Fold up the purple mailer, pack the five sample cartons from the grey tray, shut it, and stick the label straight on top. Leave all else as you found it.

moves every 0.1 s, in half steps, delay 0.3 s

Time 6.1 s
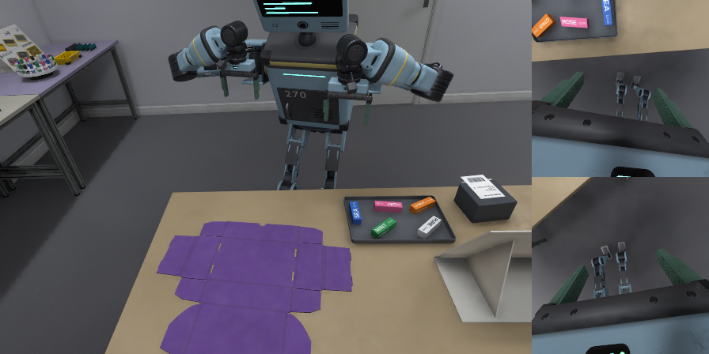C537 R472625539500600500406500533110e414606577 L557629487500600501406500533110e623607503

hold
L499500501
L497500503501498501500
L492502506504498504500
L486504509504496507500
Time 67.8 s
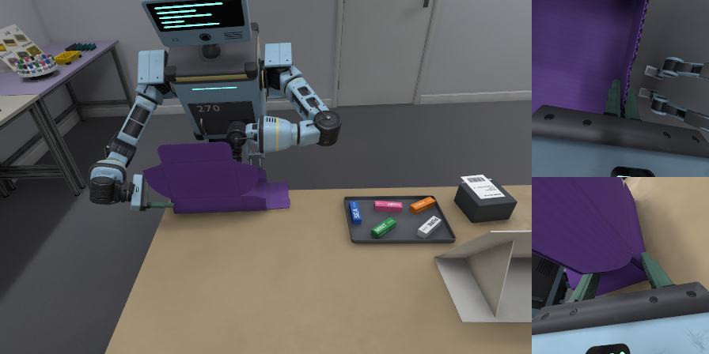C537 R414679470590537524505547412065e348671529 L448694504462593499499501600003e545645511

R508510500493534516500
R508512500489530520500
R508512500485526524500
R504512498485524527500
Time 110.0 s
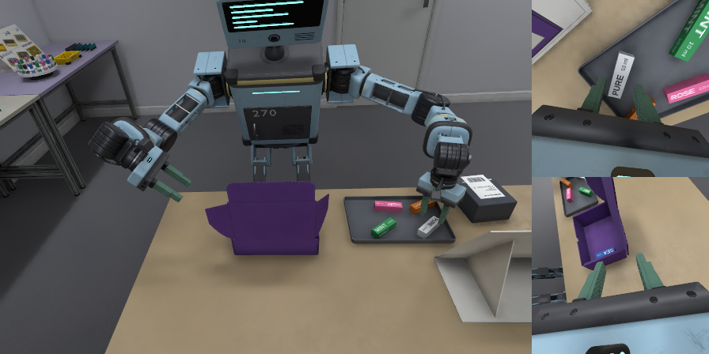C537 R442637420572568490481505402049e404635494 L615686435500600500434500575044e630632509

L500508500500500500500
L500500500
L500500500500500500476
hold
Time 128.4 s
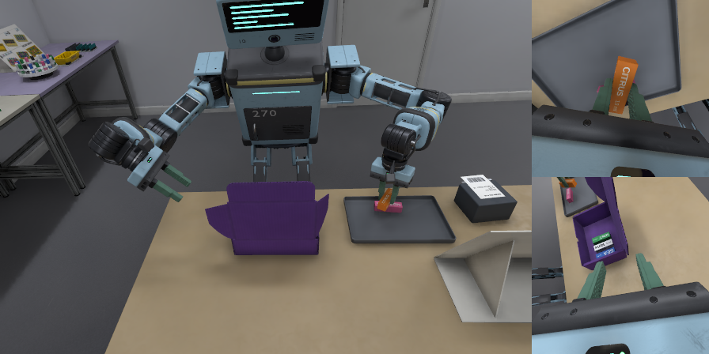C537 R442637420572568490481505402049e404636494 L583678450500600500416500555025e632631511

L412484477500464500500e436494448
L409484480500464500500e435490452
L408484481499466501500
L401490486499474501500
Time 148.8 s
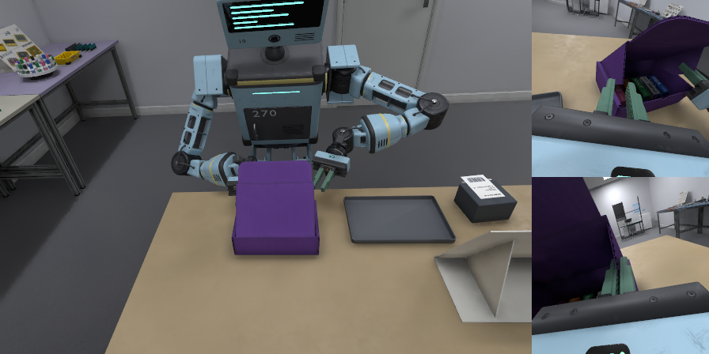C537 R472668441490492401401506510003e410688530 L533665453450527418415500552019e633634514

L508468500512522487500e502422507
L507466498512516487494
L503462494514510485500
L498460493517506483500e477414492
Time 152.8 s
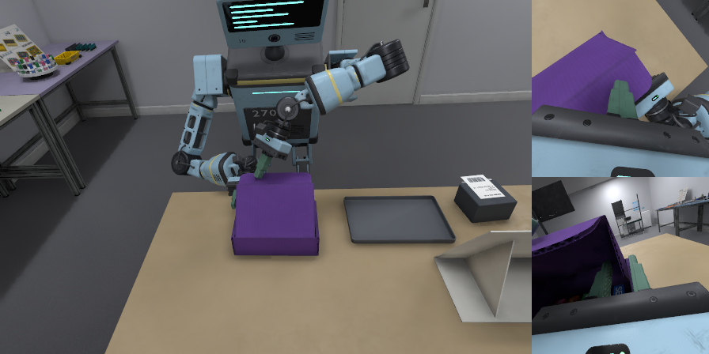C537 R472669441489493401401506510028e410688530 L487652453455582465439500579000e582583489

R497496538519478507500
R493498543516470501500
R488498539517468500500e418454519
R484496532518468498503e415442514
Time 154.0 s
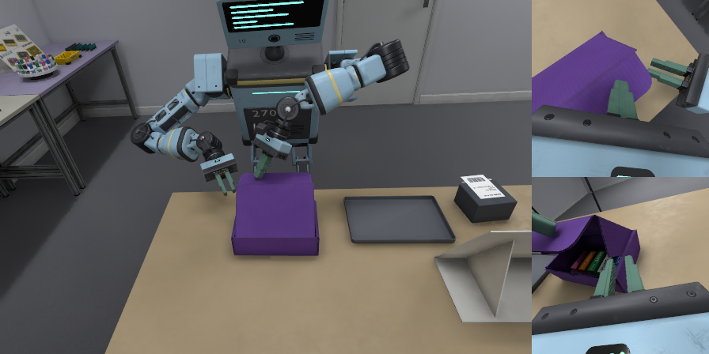C537 R463668455538533414408511463017e374661538 L487652453455582465439500579000e582583489

R474490478535494489500
R475494474535494489491
R479500467534494488500
R482504455532496486500
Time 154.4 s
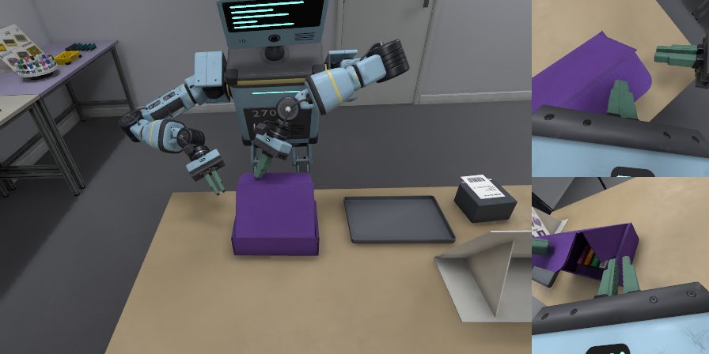C537 R456665452548550428412529462009e368646537 L487652453455582465439500579000e582583489

R481514441535498486500
R484522427535498486500
R487530418534498485500
R491532417531498485500
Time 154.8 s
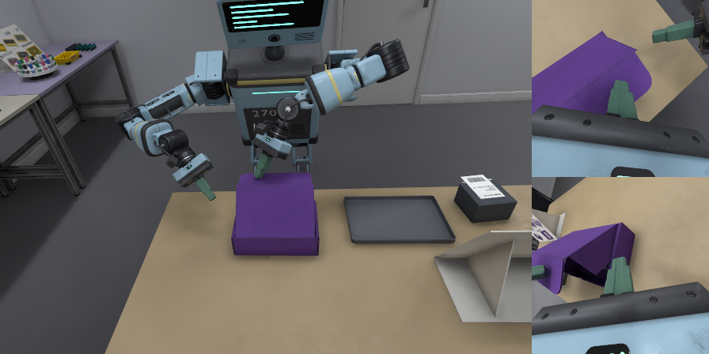C537 R452665443555562444417546468000e368641532 L487652453455582465439500579000e582583489

R497530422527494487500
R501530432525492488500
R507530440521492490500
R513528449518492492500
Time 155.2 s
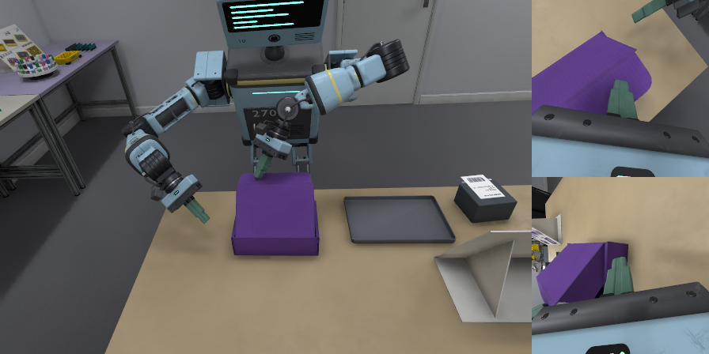C537 R449672425564567462424561479000e379644517 L487652453455582465439500579000e582583489

R514528453515492495500
R533526462511496497500
R562522476e554496466
R577518485500500503500e543498478
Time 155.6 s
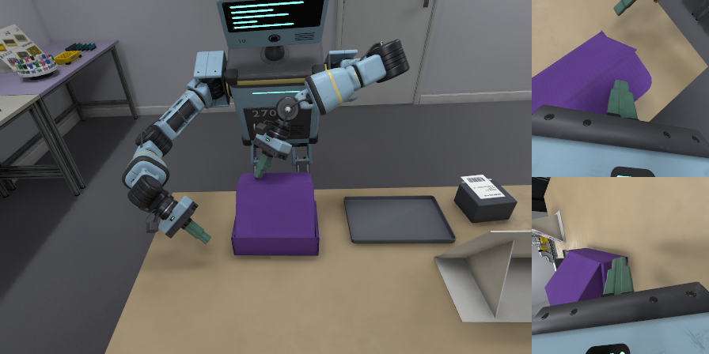C537 R452678413571567479430570484000e395646502 L487652453455582465439500579000e582583489

R579512492499498501500
R576508501500490500500
R572508508500480500500
R553502509500482500500
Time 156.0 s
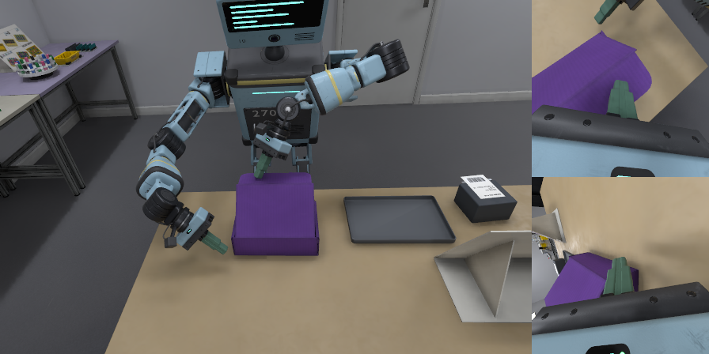C537 R466682408572567483431571485000e409644494 L487652453455582465439500579000e582583489

R523502505
hold
hold
R500500503
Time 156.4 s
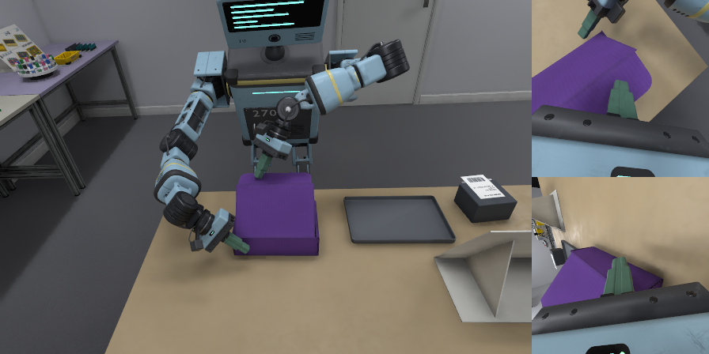C537 R479683410574567491433571477000e420644490 L487652453454582465439500579000e582583489

R502500513
R501502523500502500500 L499504499
R500502517 L498522496e493506496
R500500506 L500542492500502500500e491514492
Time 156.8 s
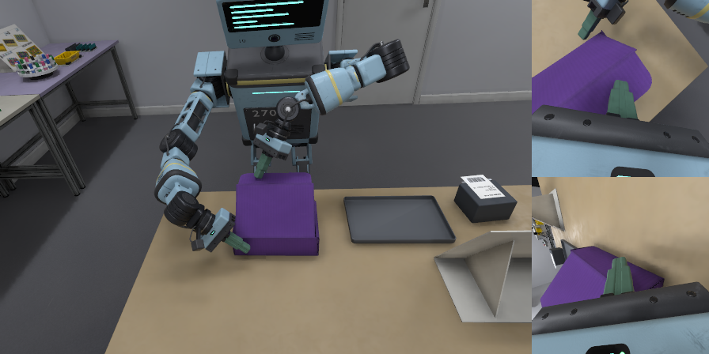C537 R479683410574567491433571478000e420644490 L487652453455582465439500579000e582583489

L501550493
L501550496
L500546500
L501546499
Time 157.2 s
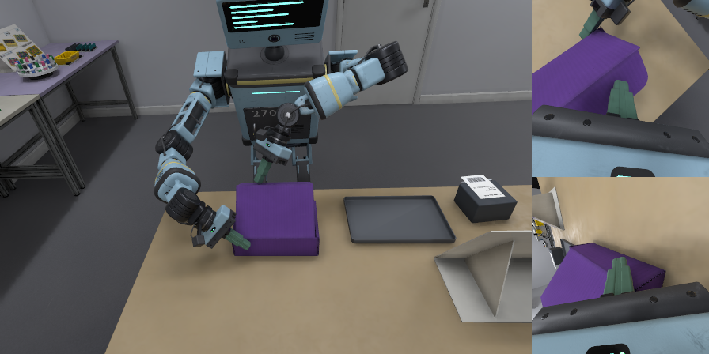C537 R479683413574567490433571478000e415647492 L487658452454582465440500580000e581584488

L501544499
L500542500
L499538501
L500534500e490514493
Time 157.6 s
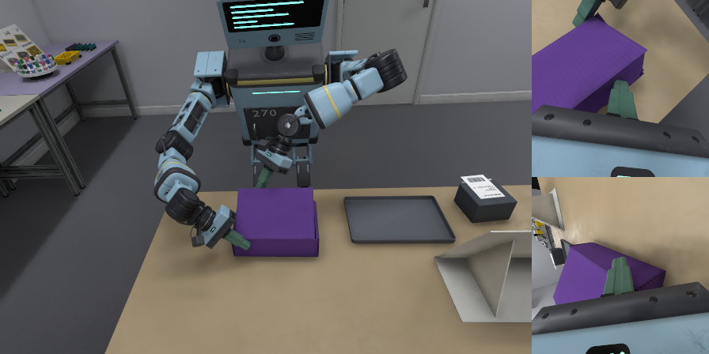C537 R479683413574567489433571478000e415647492 L487666454454582466440500580000e581589486

L500530500
L500524500
L499516499
hold
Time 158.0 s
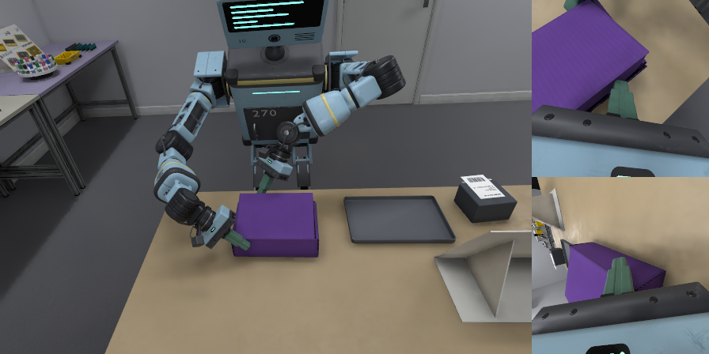C537 R479683413574567489433571478000e415646492 L487673456454582466440499580000e580592485

hold
hold
L500490508
L502472518
L499444513
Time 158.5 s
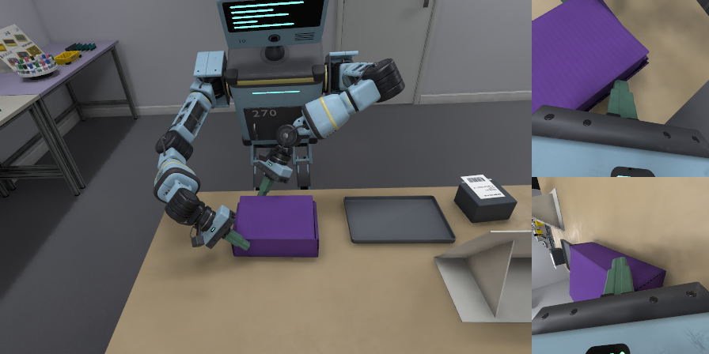C537 R479683413574567489433571478000e415646492 L487676456454582466440500580000e579594484

L500428497e506454520
L498448465e500466514
L496480441
L497520456
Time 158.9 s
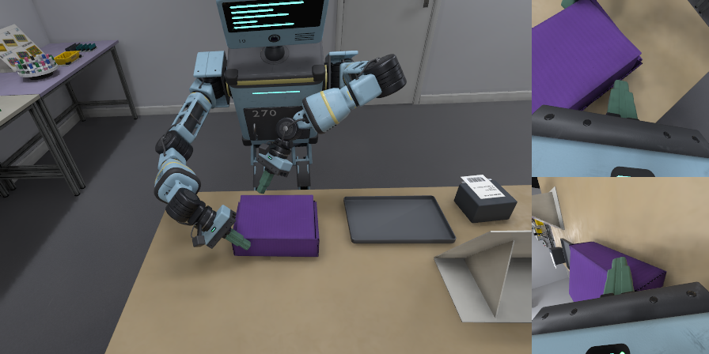C537 R479683413574567490433571478000e415647492 L487669459454582465439500580000e581590485

L500544483
L500550500
L500544503
L500536503
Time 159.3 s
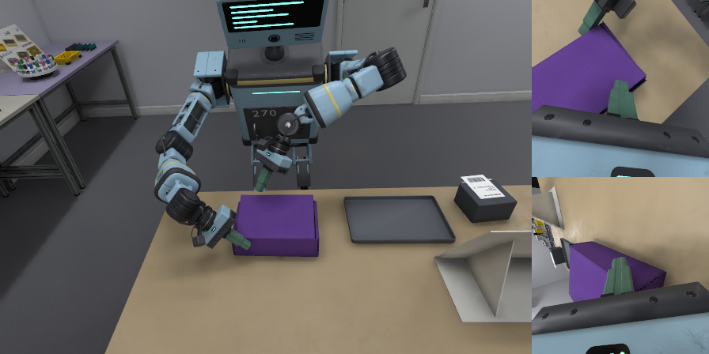C537 R479683413574567490433571478000e415647492 L487664450454582466440500580000e580588486

L500528503e496510496
L500524503
L500522503
L500514503
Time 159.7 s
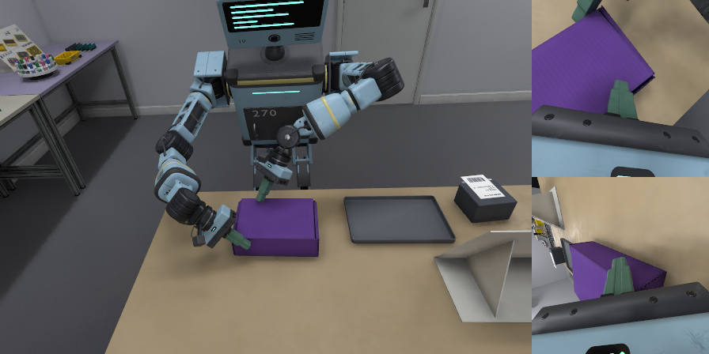C537 R479683413574567490433571478000e415647492 L487674450454582465440500580000e579594484

hold
hold
R487488485 L500478500500500500522
R472472471499502501514 L500454500
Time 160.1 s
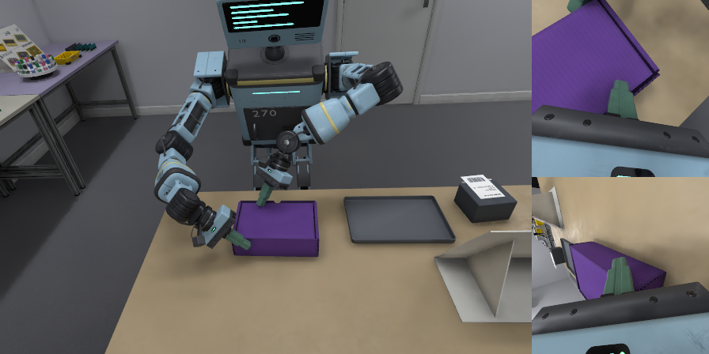C537 R479683413574567490433571478000e415647492 L487678450454582465439500580000e578596483

R471448481495510511508 L500442500e505458515
R473434499491518521514e442462509 L503446500499502499521
R476434508489520526500e441456513 L518466490489508495500
R482444510494520527518 L535488478477514489500
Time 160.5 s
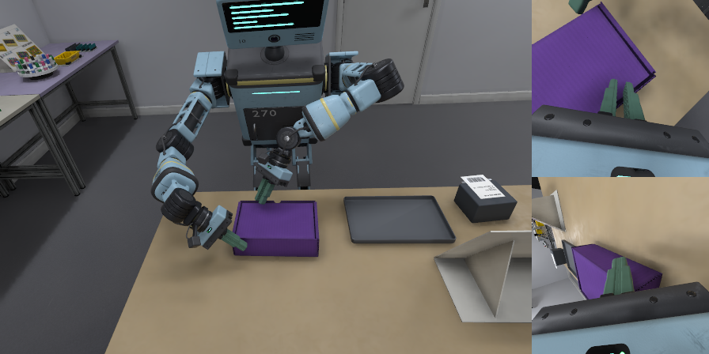C537 R476680410573567489433571478005e417644491 L487673450454582465439500580019e579593484

R485454507495520528500 L545500471473516488500
R480460509497520530500 L546500472471518487500
R476466516499518533500 L545498473471518487500
R475468523502514532500 L542498473471518487500
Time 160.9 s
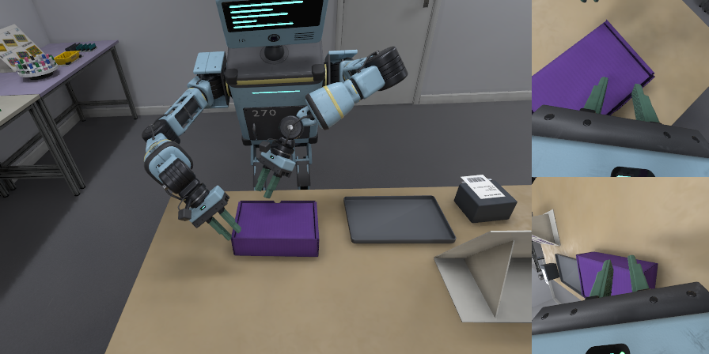C537 R471667411557578475418555485028e406635493 L490665448455580460444510583040e582587487

R475470529507512534500 L542500473471518487500
R473474535509510534505 L543500472471516487500
R473476543516506532500 L545498473471516487500e544524506
R470480549522504529500 L543498475471518487500e548528507
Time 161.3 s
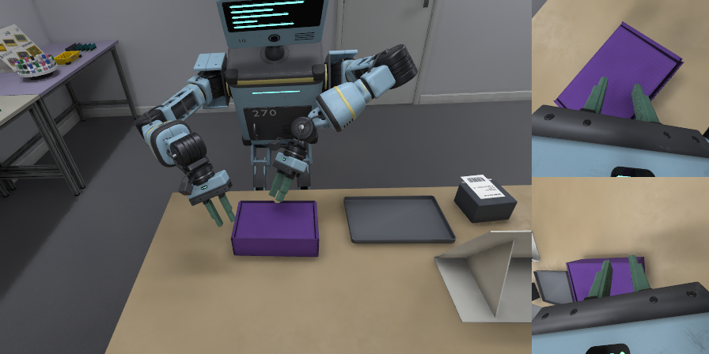C537 R466659414533589467406533496028e403625493 L500665442457575450458533585040e589587489

R470484552527502523497 L542500473473518488500
R472488553530500518500e507474498 L542498473473518488500
R483494536520498511500e503482500 L540498475471518487500
L540498475471516487500
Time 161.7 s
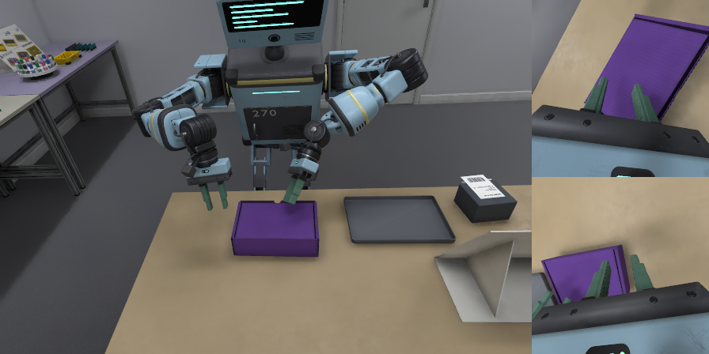C537 R459653423508597476401509504033e404617492 L510665436457567440474555579040e598591490

L543500475473516488500
L542494473471518487500
R500500500 L542498473471518487500
L538498478474516489500
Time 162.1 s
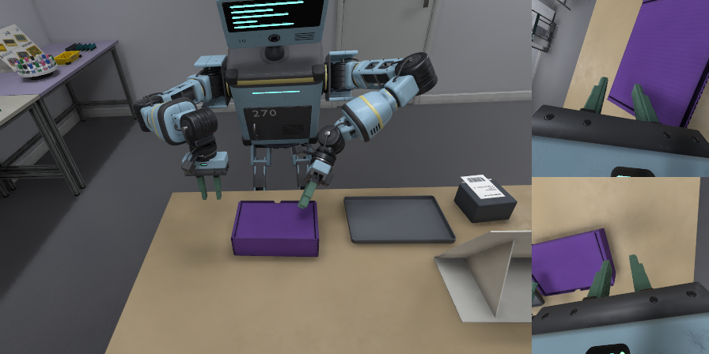C537 R455651430499599489400500505030e405614492 L519665431454558432491573568040e607595493

L524498487484510493500
hold
hold
hold
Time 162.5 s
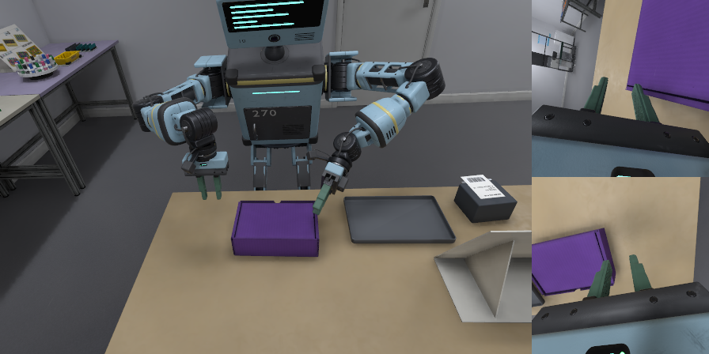C537 R455651430499599489400500505030e405613492 L528664425450548428507585551040e615601497

L500500500500500500500
hold
hold
B498503502
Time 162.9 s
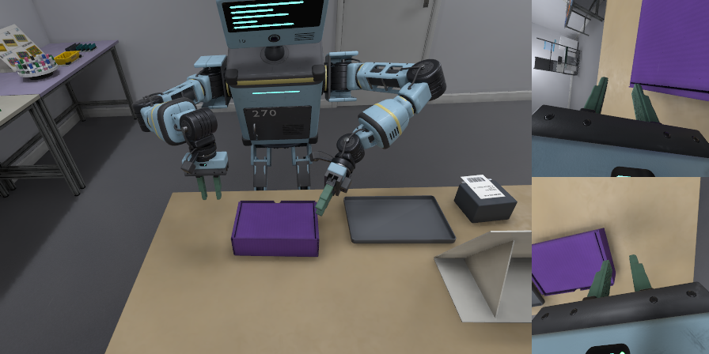C537 R455651430499599489400500505030e405613492 L529664425449546427509587549040e616602497

B497507505
B495511507
B493515509
B492519511
L501500501 B491522513
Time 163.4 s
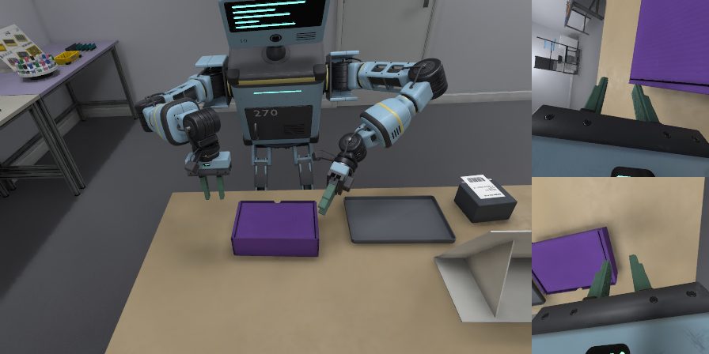C537 R458651431500599489400500504030e407613492 L532664426450546427508587549040e618602499

B489524515
B488527516
B487530518
B485532519
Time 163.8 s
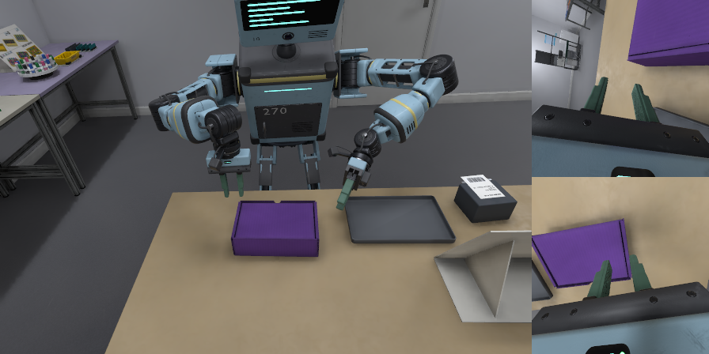C537 R473651432500599489400500500030e418613492 L547664430453546425506587550040e629602506

B484533520
B484535521
B484536522
B483537523
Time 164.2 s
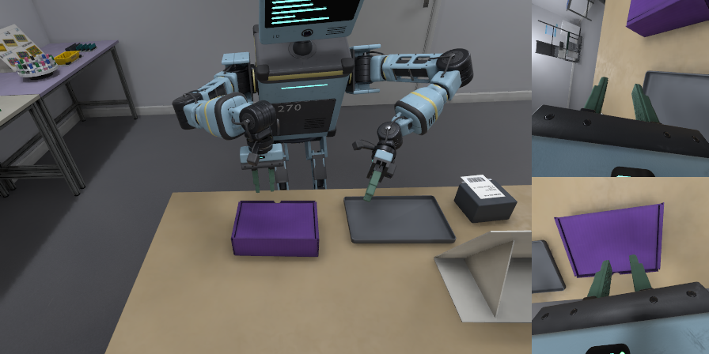C537 R495651437500599489400500494030e436613493 L569664439457546423504587550040e646602518

B483537523
B483537523
B483537523
B483536522
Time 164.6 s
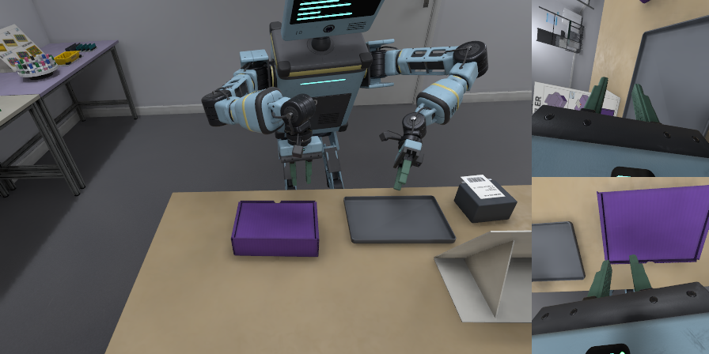C537 R522651443501599490401500487030e458613496 L596664451462546420500587550040e666602535

B484535521
B485534520
B486532519
B487529518
